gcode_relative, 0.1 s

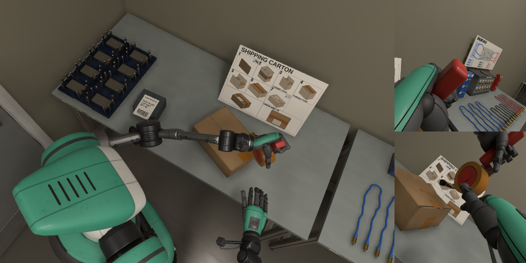R 495 -248 987, 45 38 -81, 62 52 59, 0, tips 55 104 75, 22 106 124, 4 112 124, -13 110 121, -32 105 102. L 646 -207 1190, 30 -89 -35, -92 -18 -34, 43, tips -28 20 105, 20 -40 65, 5 -38 66, -9 -31 65, -19 -32 84. Base. Camera 133 -267 2122, 30 30 -91, 82 -57 8

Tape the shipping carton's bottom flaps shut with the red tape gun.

T1 G91 G1 X0.0 Y0.0 Z0.0 A0.0 B0.0 C0.0 S0.1
T2 G91 G1 X4.1 Y-3.1 Z3.5 A-2.2 B1.2 C2.0 S45.2
